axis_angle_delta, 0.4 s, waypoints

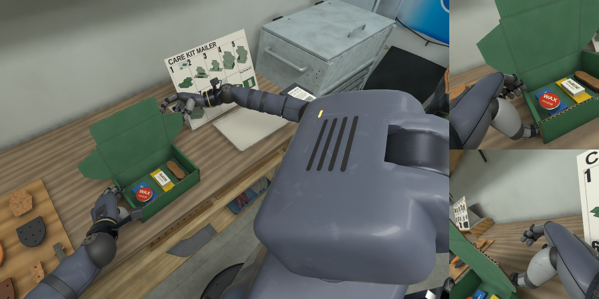R 654 -168 973, -3 91 -41, 99 10 14, 61, tips 14 9 124, 24 85 125, 6 85 125, -10 40 66, -22 39 60. L 505 125 898, 20 -44 -88, -96 10 -27, 69, tips 14 -6 124, 23 -92 125, 4 -87 125, -13 -88 121, -28 -90 109. Base. Camera 83 173 1578, 42 -47 -78, -71 -70 4

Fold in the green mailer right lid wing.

right position: -5.7 1.6 -0.3; rotation: -0.50 0.61 -0.61 0.6; gripper: 6.3; thumb: 0.1 -0.2 0.0; index: 0.0 0.0 0.0; middle: 0.0 -0.1 0.0; ring: 0.0 0.0 0.0; little: 0.0 0.0 0.0
left position: 0.0 0.0 -1.1; rotation: 0.29 0.95 0.11 2.4; gripper: 5.4; thumb: 0.2 -0.2 0.1; index: -0.3 0.8 0.1; middle: 0.0 0.1 0.0; ring: 0.0 0.1 0.0; little: 0.0 0.0 0.0
base: 0.0 0.0 0.0
